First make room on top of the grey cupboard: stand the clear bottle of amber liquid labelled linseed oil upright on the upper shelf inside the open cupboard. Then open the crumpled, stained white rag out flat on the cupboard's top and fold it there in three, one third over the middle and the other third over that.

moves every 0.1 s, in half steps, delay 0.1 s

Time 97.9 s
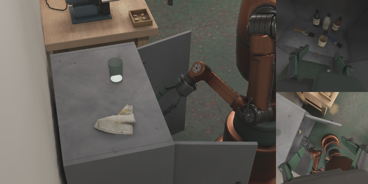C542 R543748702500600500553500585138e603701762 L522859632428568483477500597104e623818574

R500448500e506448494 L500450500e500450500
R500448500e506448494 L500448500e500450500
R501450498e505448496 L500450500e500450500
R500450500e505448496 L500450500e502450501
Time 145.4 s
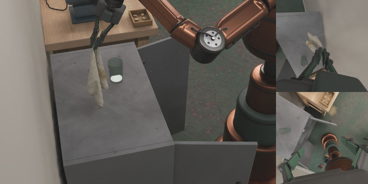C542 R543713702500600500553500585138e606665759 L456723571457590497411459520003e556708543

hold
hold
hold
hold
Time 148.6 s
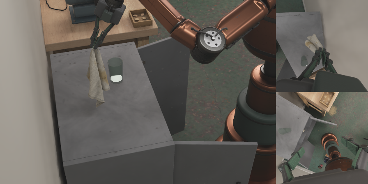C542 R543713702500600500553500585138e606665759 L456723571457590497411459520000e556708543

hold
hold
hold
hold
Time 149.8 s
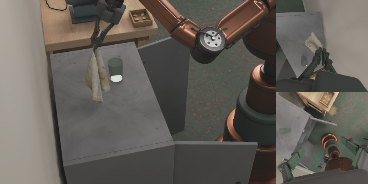C542 R543713702500600500553500585138e606665759 L456723572457590497411459520004e556708543

hold
hold
hold
hold
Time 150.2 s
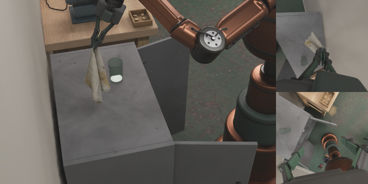C542 R543713702500600500553500585138e606665759 L456723572457590498411459520005e556708543

hold
hold
hold
hold
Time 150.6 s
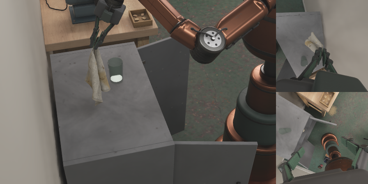C542 R543713702500600500553500585138e606665759 L456723571457590497411459520001e556708543

hold
hold
hold
hold
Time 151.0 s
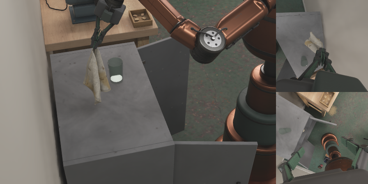C542 R543713702500600500553500585138e606665759 L456723571457590498411459520005e556708543

hold
hold
hold
hold
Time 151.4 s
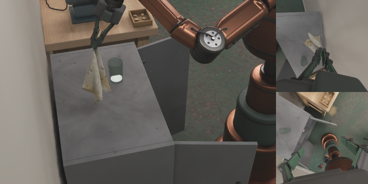C542 R543713702500600500553500585138e606665759 L456723572457590497411459520000e556708543

hold
hold
hold
hold
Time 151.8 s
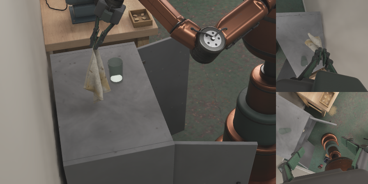C542 R543713702500600500553500585138e606665759 L456723572457590498411459520003e556708543

hold
hold
hold
hold
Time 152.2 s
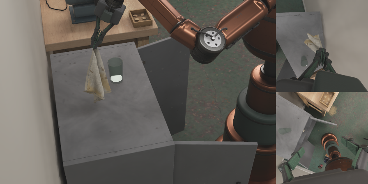C542 R543713702500600500553500585138e606665759 L456723572457590497411459520007e556708543

hold
hold
hold
hold
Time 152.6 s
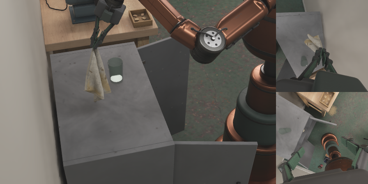C542 R543713702500600500553500585138e606665759 L456723572457590497411459520000e556708543

hold
hold
hold
hold
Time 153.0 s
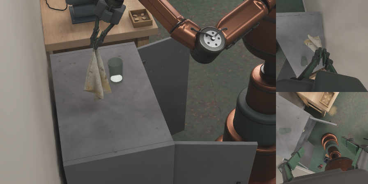C542 R543713702500600500553500585138e606665759 L456723571457590497411459520000e556708543

hold
hold
hold
hold
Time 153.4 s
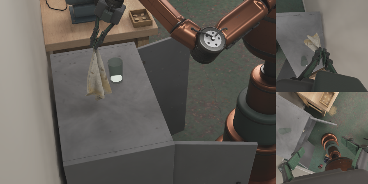C542 R543713702500600500553500585138e606665759 L456723571457590497411459520003e556708543

hold
L501500503
L497498505
L491498511
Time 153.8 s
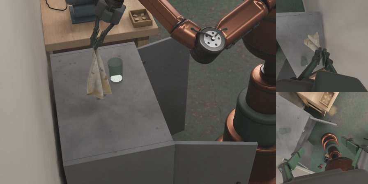C542 R543713702500600500553500585138e606665759 L456723572457590497411459520003e556708543

L485498519502500501500
L480498528
L473494535503498502500
L470494540506498502500
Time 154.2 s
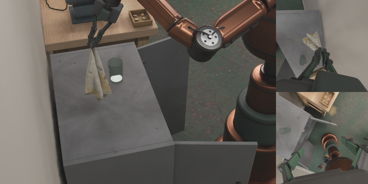C542 R543713702500600500553500585138e606665759 L452723576457590498411458519000e553707546

L466494542
L466494542505500503500
L464494541504500505500
L465496540505498503500
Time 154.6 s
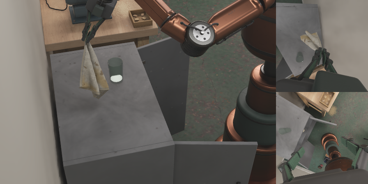C542 R543713702500600500553500585138e606665759 L446722583456590501412457517000e547707553

L465498540505498503500
L466498542505498503500
L465498544
L465496544505500503500
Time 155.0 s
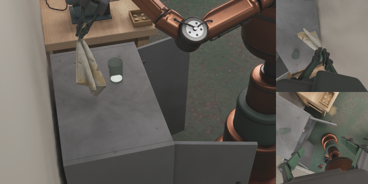C542 R543713702500600500553500585138e606665759 L440722590455589503412455515000e542707560

L468494539
L473496535502500504500
L478496527502498504500
L485498519
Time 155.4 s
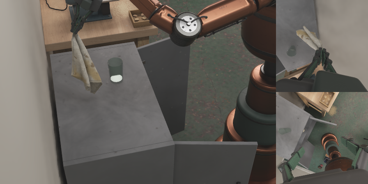C542 R543713702500600500553500585138e606665759 L434722597454589504412454514002e538706567

L491498511
hold
L501498503
hold
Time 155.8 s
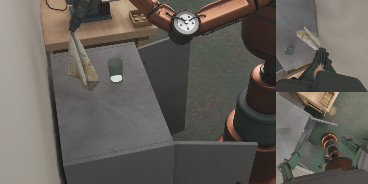C542 R543713702500600500553500585138e606665759 L433721598453588505413453513002e538706568

hold
hold
L507504497
L511510493
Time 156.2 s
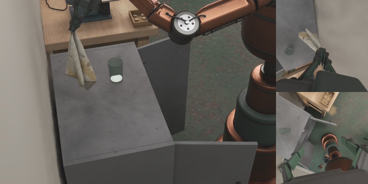C542 R543713702500600500553500585138e606665759 L433722598453588505413453513002e538706568

L521520490e518512471
L526528486
L532536483
L536542480
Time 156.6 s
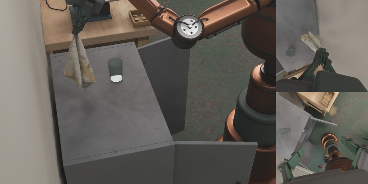C542 R543713702500600500553500585138e606665760 L438727595453588505413453513003e541709563

L539544480
L540544478503502499500
L540544478
L540544478
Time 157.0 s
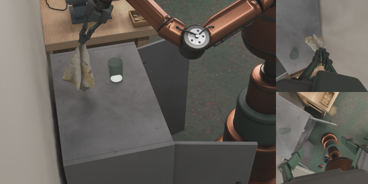C542 R543713702500600499553500585138e606665760 L444734591453588506413453513003e548715555

L541546481502500497500
L538546481502500497500
L538546481505502496500
L538546481
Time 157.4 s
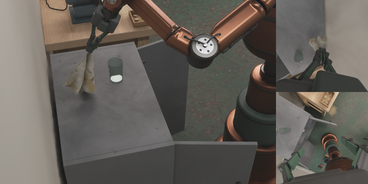C542 R543713702500600499553500585138e606665760 L450742588454589507412453513000e555721549

L539546480505502496500e539522468
L540544478
L538544477502500497500
L538546477502500497500
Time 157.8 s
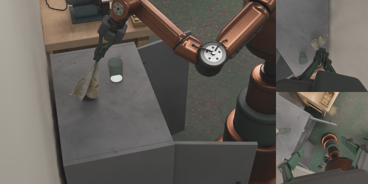C542 R543713702500600499553500585138e606665760 L458751584456589510412455513003e562725543

L537548479503500495500
L537548479
L539548480505502496500
L540546478
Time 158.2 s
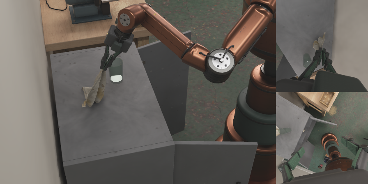C542 R543713702500600499553500585138e606665760 L464760580458590512411456512002e569730539

L541546476504502498500
L542546475502500497500
L539546475502500497500
L539548475503500495500
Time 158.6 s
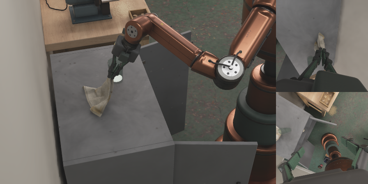C542 R543713702500600499553500585138e606665760 L471767576459590514410457512004e578735536

L539548475
L539546475502502497500
L541544476502502497500
L541544476502502494500e538512484
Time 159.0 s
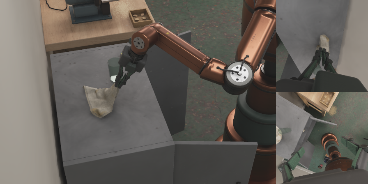C542 R543713702500600500553500585138e606665760 L478776572461591516410459512003e586738534

L543544477500500493500
L540544478
L540542478499500494500
L542542479499500494500
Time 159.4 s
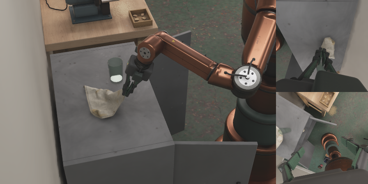C542 R543713702500600500553500585138e606665759 L485784568464592516408462512004e593741531

L543542480500500493500
L543542480500500493500
L543540477500500493500
L544540476499500494500
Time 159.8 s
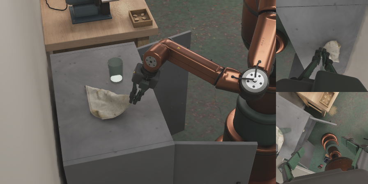C542 R543713702500600500553500585138e606665759 L492791564468593516407466512000e599743530

L545540474499502494500
L547542475499502494500
L545542474499500494500e537500490
L544540476499500494500
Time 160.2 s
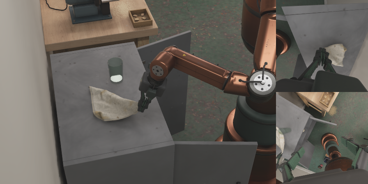C542 R543713702500600500553500585138e606665759 L501799559471595515406469512002e606744529

L545538474
L545536474
L543536473
L542536475
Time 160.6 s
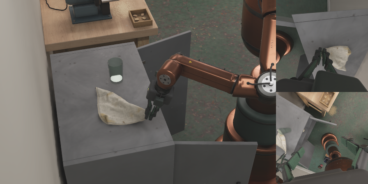C542 R543713702500600500553500585138e606665759 L508805555472595515405470513000e614745528

L539534475
L536530478
L529524480
L523516486
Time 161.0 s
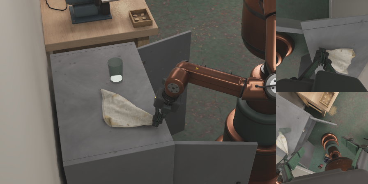C542 R543713702500600500553500585138e606665759 L514811550472595515405470513004e621746528

L513508494
hold
L502502501
hold
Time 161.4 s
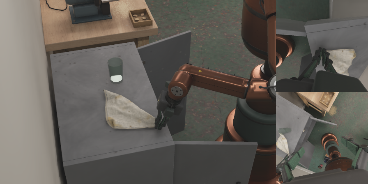C542 R543713702500600500553500585138e606665759 L516812550472595515405470513000e623746528

hold
hold
hold
hold
